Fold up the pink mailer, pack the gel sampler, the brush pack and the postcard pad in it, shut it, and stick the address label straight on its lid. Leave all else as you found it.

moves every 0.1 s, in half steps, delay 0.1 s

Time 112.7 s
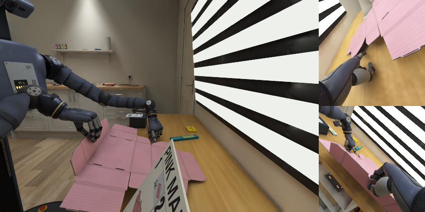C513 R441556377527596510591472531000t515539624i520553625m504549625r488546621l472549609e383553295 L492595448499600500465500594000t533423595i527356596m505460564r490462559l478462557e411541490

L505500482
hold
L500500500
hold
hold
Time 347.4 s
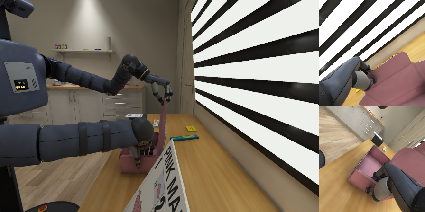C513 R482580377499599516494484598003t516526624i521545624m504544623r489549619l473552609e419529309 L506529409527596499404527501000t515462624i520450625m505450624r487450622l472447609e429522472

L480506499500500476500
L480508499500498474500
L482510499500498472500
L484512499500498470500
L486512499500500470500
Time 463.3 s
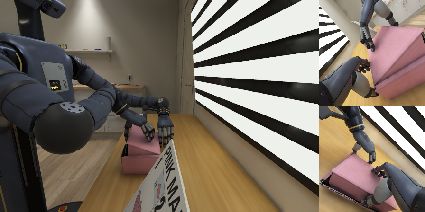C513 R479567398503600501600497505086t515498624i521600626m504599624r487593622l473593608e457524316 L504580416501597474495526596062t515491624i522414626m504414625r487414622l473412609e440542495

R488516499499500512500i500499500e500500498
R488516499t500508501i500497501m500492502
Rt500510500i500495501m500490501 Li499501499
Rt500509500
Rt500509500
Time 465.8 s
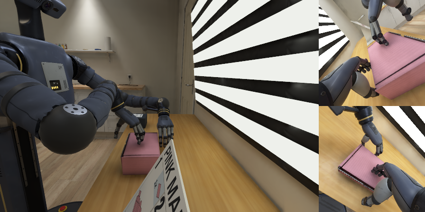C513 R465567399481598499598519506085t515497624i521597626m504598625r487597622l472598606e457526318 L505580416501597474495526596061t515492624i521415625m504414625r487414622l473412609e440542495

hold
R496502500m500498501
Rm500498501
Rm500498501
R498506500
R498508500
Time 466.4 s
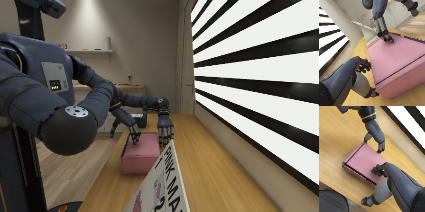C513 R463567399479598499598521505084t515497624i521597626m504596625r487597622l472598606e457526319 L505580416501597474495526596061t515492624i521415625m504414625r487414622l473412609e440542495

Rm500498500
R500504500
R500506500
hold
hold
R500508500m500500501
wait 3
R500498500500500502500m500501500
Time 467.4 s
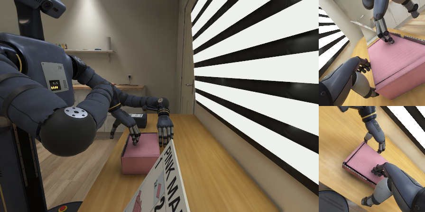C513 R463568399480598499598520505083t515497624i521596626m504595625r487597622l472598606e457527319 L504580416501597474495526597061t515492624i521415625m504414625r487414622l473412609e440542495

R498494498i500501499m500502500
R500488498
R500482500500500502500
R500480500e508482501
R500480498i500500501
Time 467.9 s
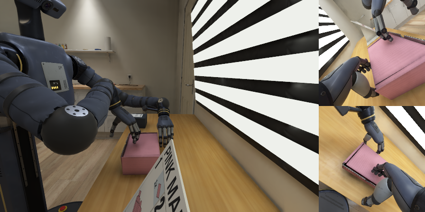C513 R463565399479598499598521506084t515497624i521597625m504596625r487597622l472598606e457526319 L504580416501597474495526597061t515492624i521415625m504414625r487414622l473412609e440542495

R504480496e510472495
R504482496e510468495
R504484494
R504488494
R502492496
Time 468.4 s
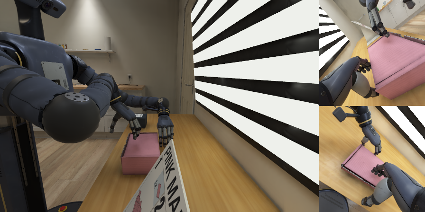C513 R464560398479598499598521506084t515497624i521597626m504597625r487597622l472598606e459519317 L505580416501597474495526596061t515492624i521415625m504414625r487414622l473412609e440541495

hold
hold
hold
L509494515t500491500i500509500m500508500r500508500l500508500
L518490533t500488500i500512500m500512500r500512500l500511500
L517486543t500488500i500511500m500512500r500512500l500510500
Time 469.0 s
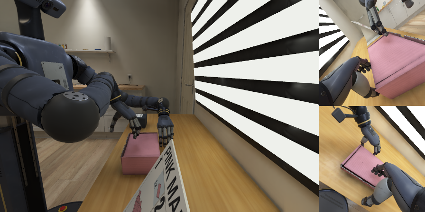C513 R464560398479598499598521506084t515497624i521597626m504597625r487597622l472598606e459519317 L505580417501597474495526597059t515490624i521417625m504416625r487416622l473414610e440541495

L509482545t500491499i500504500m500502499r500505500
R500500500 L501476546498498498500t500499500i500502500m500503500r500502500
R502500498500498500500 L497470548496498498500t500495499i500503500m500503500r500501500l500502500
R505496486500492500500 L493466549496496500500t502481495i500511498m500508499
R510492473500486498500 L492460551496496500500t500496500i500502500m500501500
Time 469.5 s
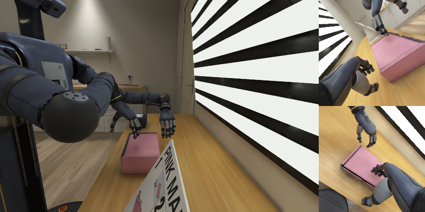C513 R464560398479598499598521506084t515497624i521597626m504597625r487597622l472598606e459519317 L507574429502596473495527596035t515478624i521428625m504427625r487427622l473424610e438538501

R516492465500482496500 L488460551496496500500t500505501i500497500
R515492461502480498500 L486462551494496500500t499512503
R517490459502478498500 L482466553490490499500
R519490459502478496500 L474470556486486497500
R519492459502476496500 L462470557482484497500i500500501e428490557
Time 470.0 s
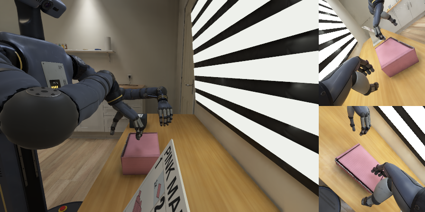C513 R468558388481598496596519522084t515497624i521597626m504597625r487597622l472598606e454515304 L504564443504594467489533594034t515477624i521428625m504428625r487427622l473425610e431535511

R521492458502474496500 L450470558480482497500
R523492460500474496500 L444474556480480495500
R523494462500474496500 L442482552478480496500
R525498464502474498500 L440488552477482494500
R526500468502472498500 L441492550479482491500
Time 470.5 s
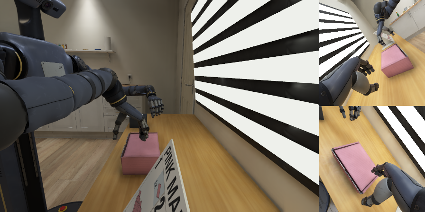C513 R474556376487599492587515547084t515497624i521597626m504597625r487597622l472598606e444510288 L490556459516585451474552581035t515478625i521428626m504428625r487427622l473425610e402530529

R524500472502474498500 L443494546479484489500
R522500476502476496500 L445496540479484489500
R522502476502476498500 L443498540479484489500e403520491
R523504478502474498500e483488481 L437498543479484489500e393556464
R524502478504476498500 L433500545479482489500
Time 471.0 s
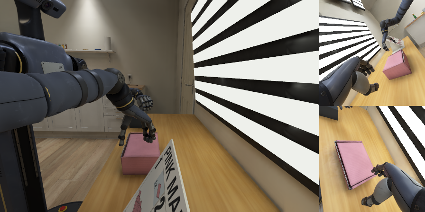C513 R481556369491599491573513567084t515497624i521597626m504597625r487597622l472598606e438508282 L476554471533572439469569565035t515478625i521428626m504428625r487427622l473425610e375532529

R525502480504476498500 L433502547479482489500
R523506484502478498500 L433504547479482489500e407556429
R521506488502478498500 L433504547479482489500
R519506491502480498500 L435506549479484487500e430548419
R517506491502484498500 L435508549479486485500e450552413
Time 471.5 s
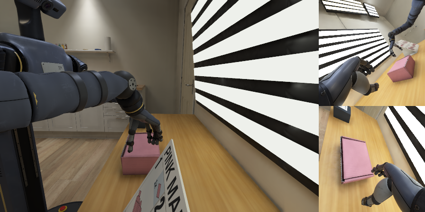C513 R487557365494600492559510580084t515497624i521597626m504597625r487597622l472598606e436508280 L460553482549558435467582547035t515478625i521428626m504428625r487427622l473425610e354543515

R514504495500490498500 L433512551481488483500
R506502498500496500500 L430516553481488483500e474544420
L430520553481488483500e487542425
L433522551481490483500e501540432
L441524550483490483500
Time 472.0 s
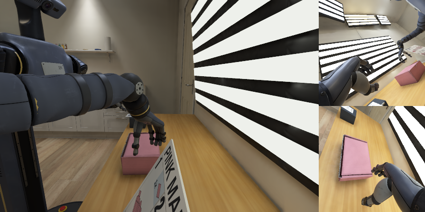C513 R490558364496600492552509585084t515497624i521597626m504597625r487597622l472598606e436508280 L443555496564537433475593528035t515478625i521428626m504428625r487427622l473425610e344554494

L449526548483490485500
L459526545485492485500
L469528540485492485500
L482530535485492487500
L496532530487492487500
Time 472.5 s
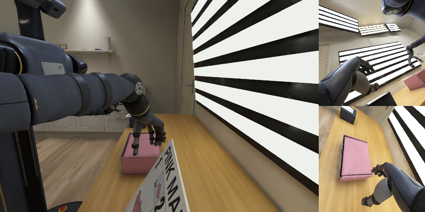C513 R489558364496600492552509585084t515497624i521597626m504597625r487597622l472598606e436508280 L430561510575515436489599511035t515478625i521428626m504428625r487427622l473425610e348560487

L508536526491494489500
L514540523491496491500
L520544523493498490500
L522546521493496492500
L517532513496498494500
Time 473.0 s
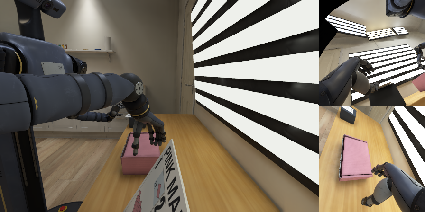C513 R489558364496600492552509585084t515497624i521597626m504597625r487597622l472598606e436508280 L433570517579502439499600501035t515478625i521428626m504428625r487427622l473425610e362565490

L508512503
hold
hold
L508500495
L517502489500498502500
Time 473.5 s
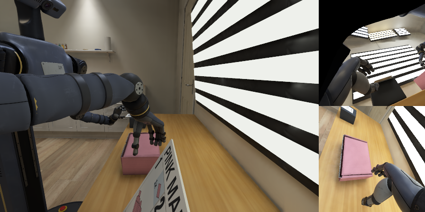C513 R489558364496600492552509585084t515497624i521597626m504597625r487597622l472598606e436508280 L435573518579499439501600500035t515478625i521428626m504428625r487427622l473425610e364565490

L525502484
L527500482
L527500482
L527502482e504504494
L523502484
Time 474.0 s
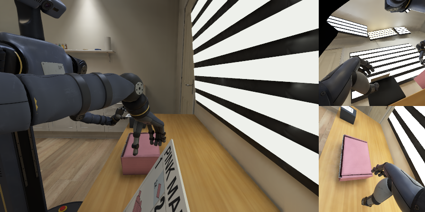C513 R489558364496600492552509585084t515497624i521597626m504597625r487597622l472598606e436508280 L442574514580500440500600500035t515478625i521428626m504428625r487427622l473425610e366567487

L519500487
L511500491
hold
hold
Lt500495500i500506500m500504500r500504500l500503500
L500498500t500494500m500505500r500505500
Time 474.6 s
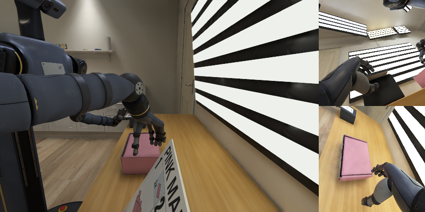C513 R489558364496600492552509585084t515497624i521597626m504597625r487597622l472598606e436508280 L445574511580500440500600500035t515478625i521428626m504428625r487427622l473425610e367568487

Lt500494500i500507500m500505500r500505500l500503500
Lt500495500i500507500m500505500r500505500l500504500
Lt500495500i500507500m500505500r500505500l500505500
Lt500495500i500507500m500505500r500505500
Lt500495500i500507500m500505500r500505500l500505500
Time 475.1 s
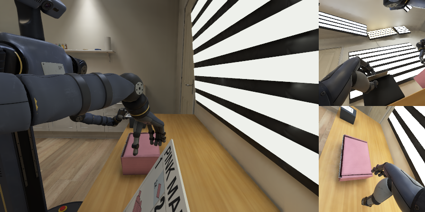C513 R489558364496600492552509585084t515497624i521597626m504597625r487597622l472598606e436508280 L445573512580500440500600500018t515471625i521438626m504436625r487435622l473431610e366568486

Lt500495500i500507499m500505500r500505500l500506500
Lt500495500i500507499m500505500r500505500l500506500
Lt500495500m500505500r500505500l500506500
Lt500495500i500501500m500505500r500505500l500506500
Lt500494500m500505500r500505500l500506500
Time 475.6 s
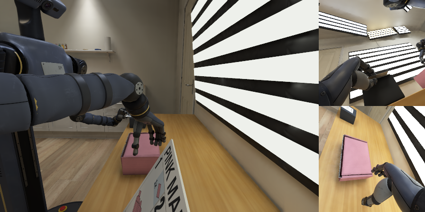C513 R489558364496600492552509585084t515497624i521597626m504597625r487597622l472598606e436508280 L445573512580500440500600500003t515463625i521446626m504443625r487443622l472439610e366568486

Lt500497499i500502499m500501499r500507500l500508499
Lt500495498i500505498m500501499r500506500l500507499
L500500500t501489495i500508497m500502498r501503499
Lt502483493i499510496m500504498r501505498
hold
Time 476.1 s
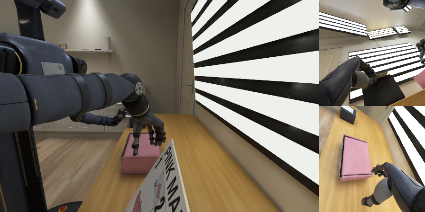C513 R489558364496600492552509585084t515497624i521597626m504597625r487597622l472598606e436508280 L445573511580500440500600500000t516459624i521447625m504446625r487448623l472450609e366568486

Lt501484494r500504498
L498500500t501485494i499510496
L496498500r501505498
L494494500r501504498
L492492501
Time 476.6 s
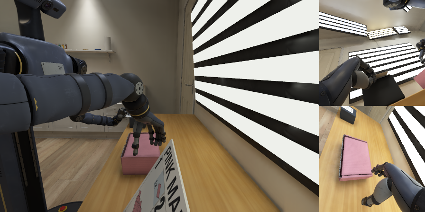C513 R490558364496600492552509585084t515497624i521597626m504597625r487597622l472598606e436508280 L445573511580500440500600500000t515458624i520447625m503447624r487448622l472450609e366568486

L492492501i500511496
L494492500
L496492500t501490496i500510496r501500500
L496494500t501492497i499508497m501501500r500499500
L496494500i499508497
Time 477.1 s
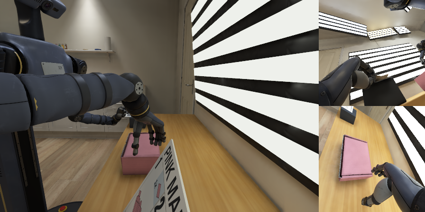C513 R489558364496600492552509585084t515497624i521597626m504597625r487597622l472598606e436508280 L444571511580500440500600500000t515457623i521448626m504447624r488451621l472450609e364567486

L496494500t501492497
hold
hold
hold
L494486498e495502488
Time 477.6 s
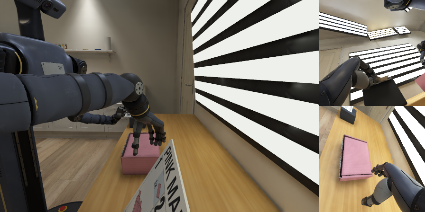C513 R489558364496600492552509585084t515497624i521597626m504597625r487597622l472598606e436508280 L443570512580500440500600500000t515457623i521448625m504447625r488450621l472450609e363567485

L488470495e492506476
L487464493
L491464491500500502500
L495462486500500506500
L499464480499500508500t502493498m500502499
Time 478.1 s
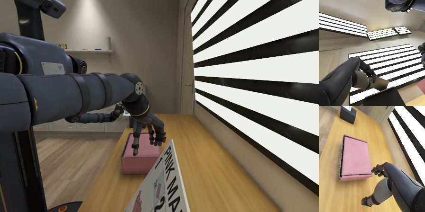C513 R489558364496600492552509585084t515497624i521597626m504597625r487597622l472598606e436508280 L441562510580502440498600501000t515457623i521448625m504447625r488450621l472450609e359567481

L500466472499500508500
L502470468501500508500
L504476466501500508500
L506480470501500508500
L505488480
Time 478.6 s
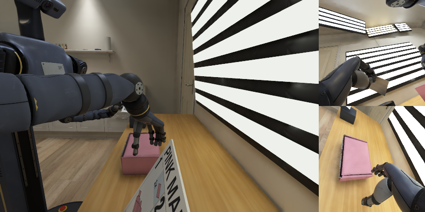C513 R489558364496600492552509585084t515497624i521597626m504597625r487597622l472598606e436508280 L441555503580508440491600501000t515457624i521449625m504447625r488450621l472450609e353567476

hold
hold
Lt503493498i500506498
L500500498m500503499l500501500
L505496482498500504500
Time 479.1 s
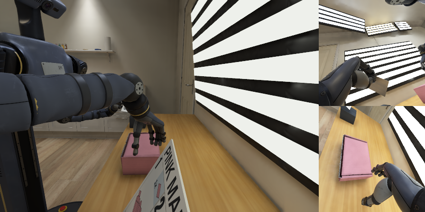C513 R489558364496600492552509585084t515497624i521597626m504597625r487597622l472598606e436508280 L442553500579509440489599501000t515457624i521449625m504447625r488450621l472450609e352566474

L509492463499500508500e481494481
L511490451499500512500t503492497i499507497m500504498
L512488447499500512500
L514488445499500514500
L516488443499502514500
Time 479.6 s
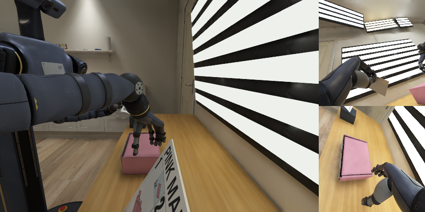C513 R489558364496600492552509585084t515497624i521597626m504597625r487597622l472598606e436508280 L444551489578516440480598500000t515457624i521449625m504448625r488450621l472451609e346565468

L516488439497502514500t503491497e474488478
L517488435497500516500t503492497
L519488432499500516500t504491497
L521488432499500516500t504489496i499508497e472482498
L521486430499500516500t504488496i499509497m500504498e462472525
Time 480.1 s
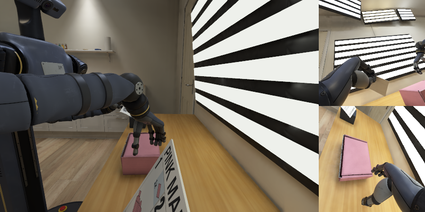C513 R489558364496600492552509585084t515497624i521597626m504597625r487597622l472598606e436508280 L449549473575525439467594499000t515457624i521449625m504448624r488450621l472451609e341562463

L521486428499502516500t504487495i499510496e463468545
L525486424499502514500e476470558
L528486420499502512500m501505498e490478563
L530484418499500512500e508490562
L532482415499500512500
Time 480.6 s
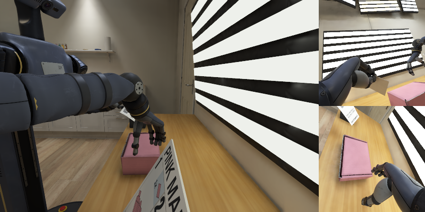C513 R489558364496600492552509585084t515497624i521597626m504597625r487597622l472598606e436508280 L456545451569536437453588498000t516457624i522450625m504448624r488450621l472451609e335555478

L532484417501502512500
L532484419501502510500e582488630
L531486426499502510500
L527494434499500512500
L522502444494494506500e604502555
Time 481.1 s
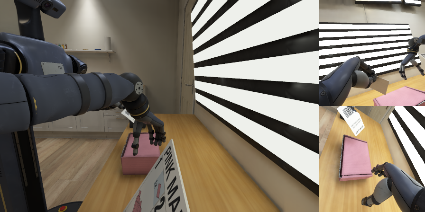C513 R489558364496600492552509585084t515497624i521597626m504597625r487597622l472598606e436508280 L463541431565541436445584498000t516457624i522450625m504449624r488450621l472451609e352553503

L517506451488488499500
L512506449483482493500t503490496i499508497m500503498
L513508451481480491500t502492497i499507497e456570355
L515514457481480491500e460550362
L515518459481480493500
